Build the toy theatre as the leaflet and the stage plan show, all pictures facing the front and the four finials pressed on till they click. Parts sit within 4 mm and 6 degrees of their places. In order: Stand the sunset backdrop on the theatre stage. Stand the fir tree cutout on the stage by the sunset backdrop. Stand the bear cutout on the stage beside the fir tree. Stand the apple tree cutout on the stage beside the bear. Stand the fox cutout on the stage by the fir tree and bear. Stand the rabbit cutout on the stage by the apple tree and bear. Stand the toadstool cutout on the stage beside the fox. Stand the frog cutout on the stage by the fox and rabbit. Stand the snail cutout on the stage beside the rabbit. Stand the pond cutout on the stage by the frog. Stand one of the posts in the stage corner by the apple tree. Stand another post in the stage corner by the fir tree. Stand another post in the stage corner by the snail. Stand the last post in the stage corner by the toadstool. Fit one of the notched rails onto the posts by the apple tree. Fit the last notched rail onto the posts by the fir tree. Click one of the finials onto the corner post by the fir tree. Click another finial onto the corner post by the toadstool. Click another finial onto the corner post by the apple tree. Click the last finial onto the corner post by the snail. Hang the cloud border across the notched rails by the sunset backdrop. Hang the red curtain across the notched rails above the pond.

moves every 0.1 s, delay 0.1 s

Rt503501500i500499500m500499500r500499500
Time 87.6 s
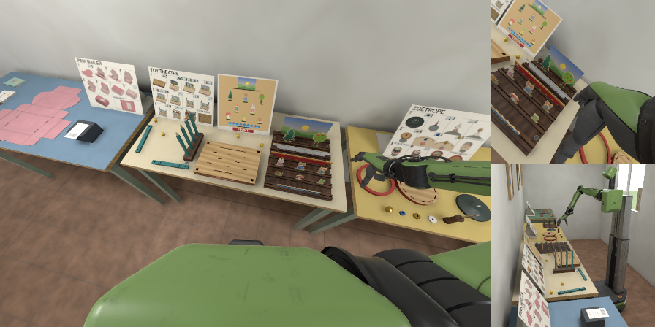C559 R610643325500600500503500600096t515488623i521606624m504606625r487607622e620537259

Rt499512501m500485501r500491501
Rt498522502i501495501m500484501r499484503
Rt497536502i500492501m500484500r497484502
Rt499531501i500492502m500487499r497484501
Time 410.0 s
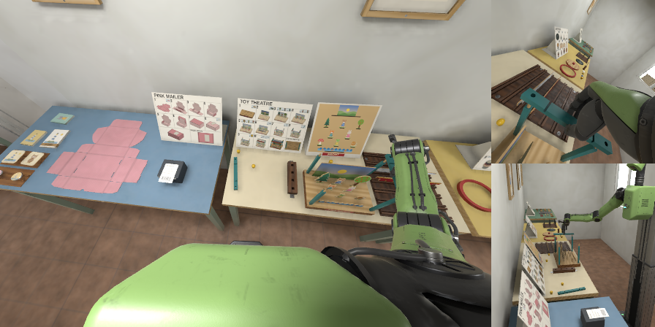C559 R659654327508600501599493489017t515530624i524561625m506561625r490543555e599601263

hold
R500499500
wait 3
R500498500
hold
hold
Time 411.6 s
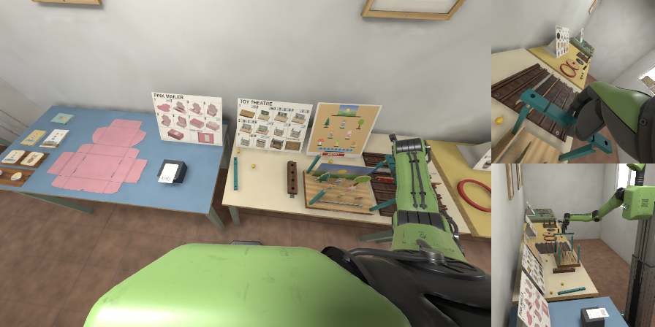C559 R659654327507600498599493490017t514530624i524561625m506562625r490543555e599601263

R500499500
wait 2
R500500500500501501500
R500500501
R500500501500501501500
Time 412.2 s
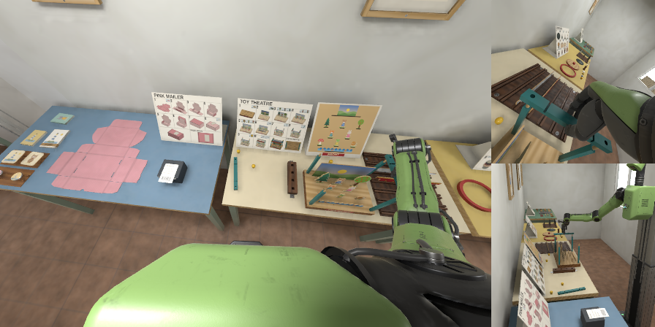C559 R660654327507600498599493489017t514530624i524561625m506562625r490543555e599601264

R499500501500501501500
hold
hold
R500499499
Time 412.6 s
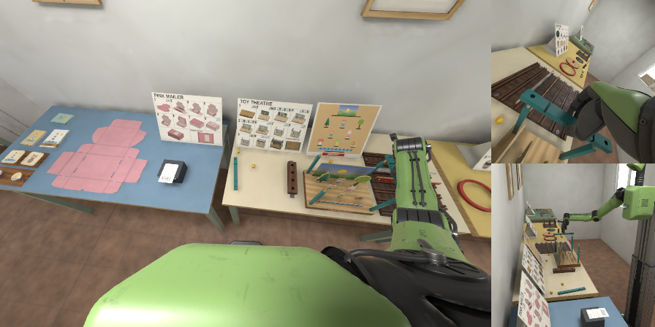C559 R659654327505600498599494488017t514530624i524561625m506562625r490543555e598600265

hold
hold
R500500500
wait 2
R499500500t503521494m500491496
R499501500
R500503500
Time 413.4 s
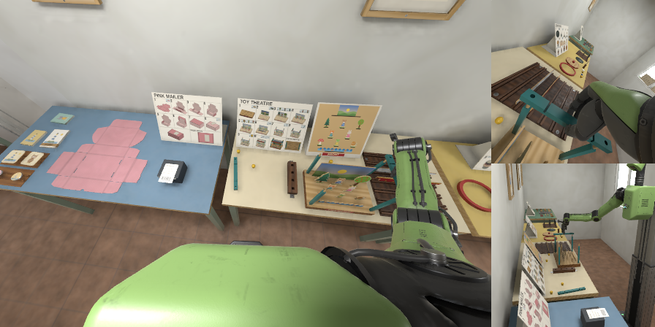C559 R659654327505600498599494488017t515530624i524561625m506562625r490543555e599600265

R500503500e500503501
R500503500e500505501
R500504500e500506500
R500504500e500505501
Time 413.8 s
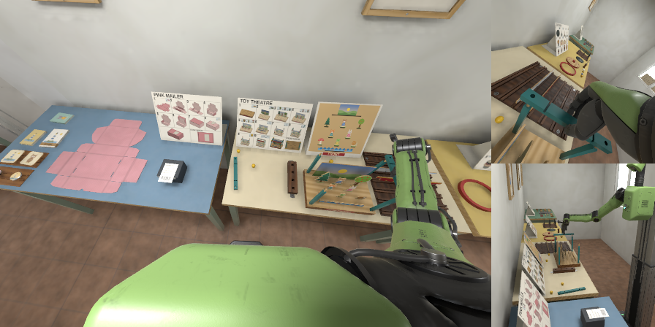C559 R660654327505600498599495488017t515530625i524561625m506561625r490543555e598600265

R499504500e500505501
R499504500e500505501
R499505500e500505500
R500505500e500505501
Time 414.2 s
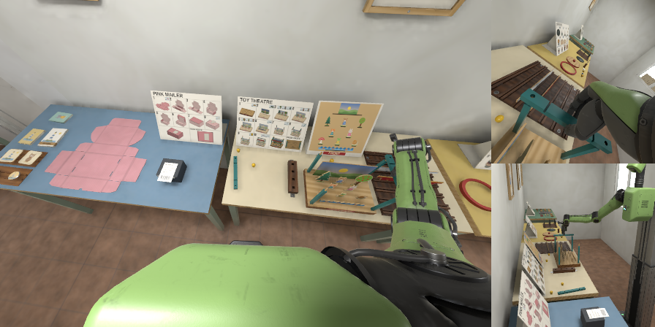C559 R660654327505600498599495488017t515530625i524561625m506561625r490543555e598600265

R500504500e500505501
R500504500e500505501
R500503500e500504500
R500503500e500503500
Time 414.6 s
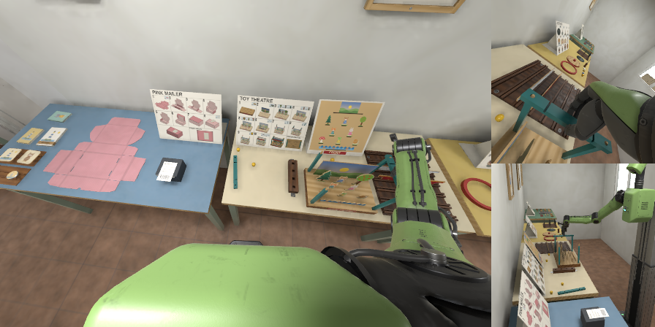C559 R660654327505600498599495488017t515530625i524561625m506561625r490543555e598600265

Re500503500
R499501500
hold
hold
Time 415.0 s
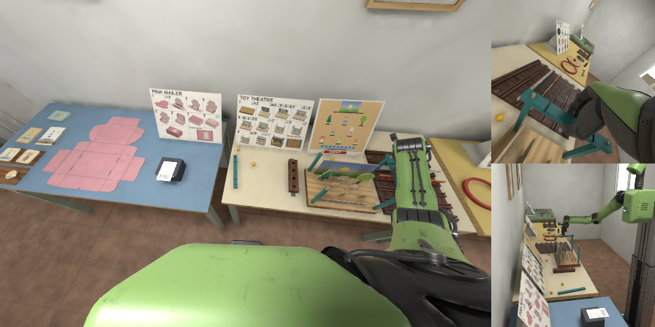C559 R660654327505600498599495488017t515530625i524561625m506561625r490543555e598600265

hold
Rt501512497i499494499m500495498
Rt500501500i500499500m500499500
R500500500t500499500i500501500m500501500
Rt500498500i500503500m500503500
Rt500497500i500504500m500504500
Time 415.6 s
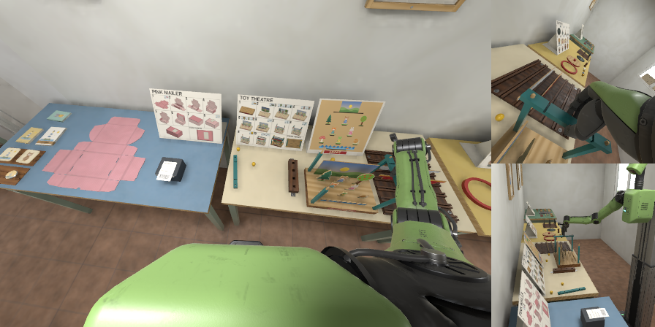C559 R660654327505600498599495488020t515528625i524562626m506562626r490543555e598600265

Rt500494500i500507500m500507500r500499502
Rt500496500r500498506
Rr500498507
Rr500498507
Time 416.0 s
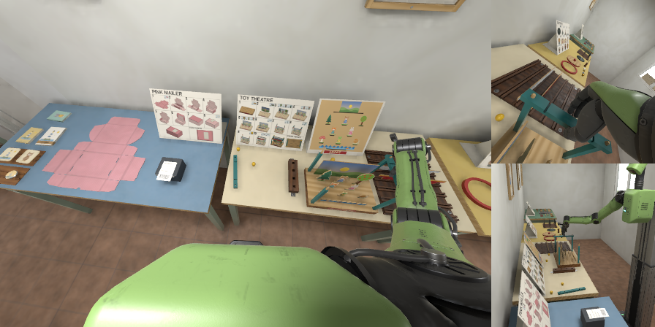C559 R660654327505600498599495488031t515523625i524569626m506569625r490542557e598600265

Rt500501500r500499505
hold
Rr500500502
hold
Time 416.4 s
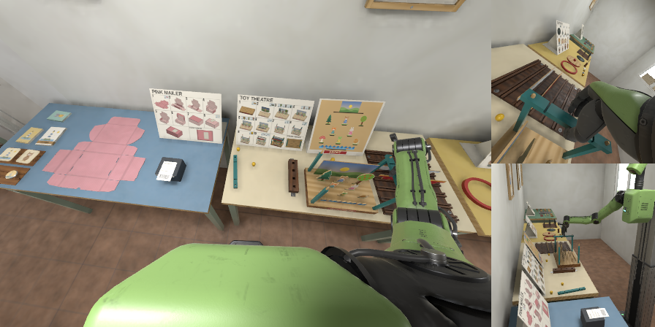C559 R660654327505600498599495488032t515524625i524570626m506570625r490540565e598600265

hold
R500498500
R500492500e500493500
R500485500e500485500
R499483499e500482500
R499488499e500487500
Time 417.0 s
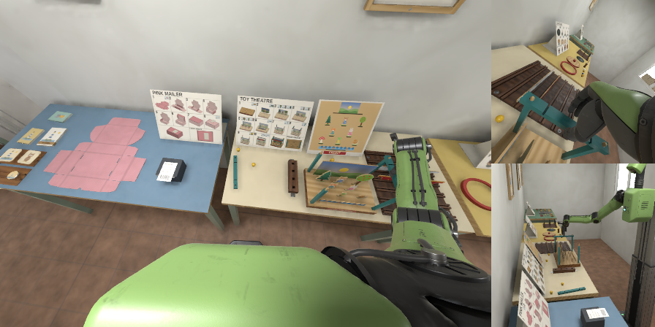C559 R660654327505600498599495488031t515524625i524570626m506570625r490540566e598600265

hold
hold
hold
hold
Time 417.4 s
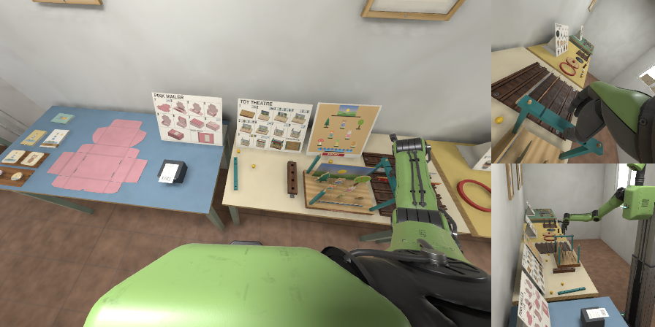C559 R660654327505600498599495488031t515524625i524570626m506570625r490540566e599601265

hold
R500486501499501500500
R500473501498503499500
R501464502498503499500
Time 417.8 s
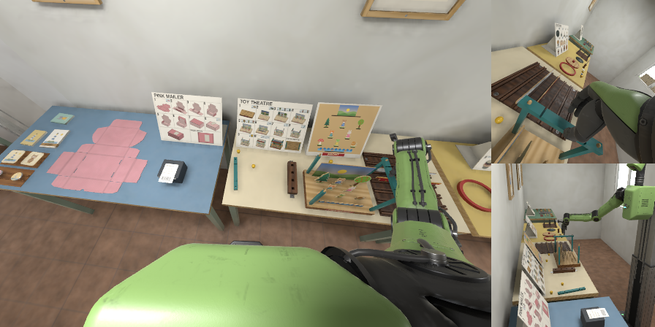C559 R660652327505600498599495488031t515524625i524570626m506570625r490540566e599600265

R500463501499503499500
R500469501499503499500
R499479499
R499488500
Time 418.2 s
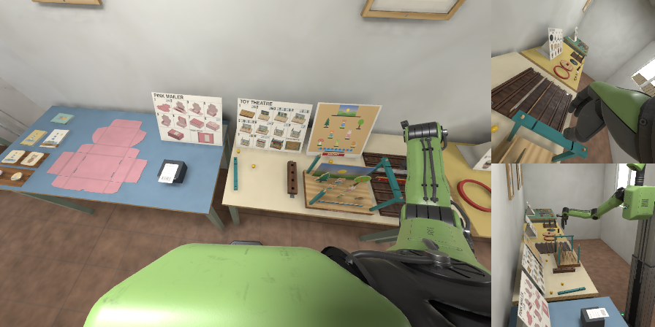C559 R660638328507600496598493483031t515524625i524570626m506570625r490540566e601596266

R499492500500501500500
R500496500
R500497500
hold
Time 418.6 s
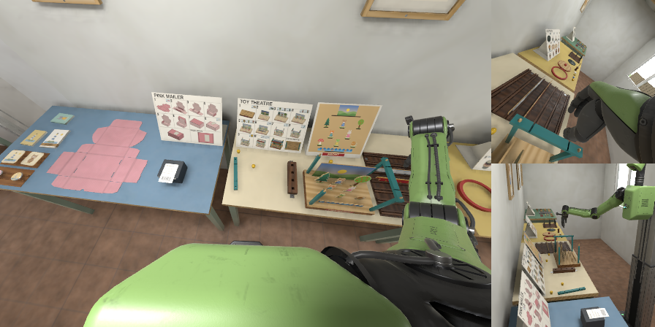C559 R660634328507600495598492482031t515524625i524570626m506570625r490540566e602595267

hold
hold
B500500501
B500500506
B500500513
